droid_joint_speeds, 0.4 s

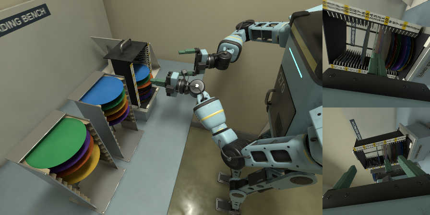R joints 75 55 -87 131 -27 -55 5, 505 -141 260, 93 37 0, 0 -1 -100, 110. L joints 41 -8 -41 89 -53 -51 -33, 610 -22 222, 100 -1 0, 0 0 -100, 0. Torso joints 499. Base. Camera 361 543 694, 24 -64 -73, -95 -31 -4

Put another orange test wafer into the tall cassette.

[0.00, 0.00, 0.00, 0.00, 0.00, 0.00, 0.00, 0.00, 0.01, -0.01, 0.00, -0.02, 0.00, 0.00, 0.00, 1.00, 0.000, 0.000, 0.000, 0.000]
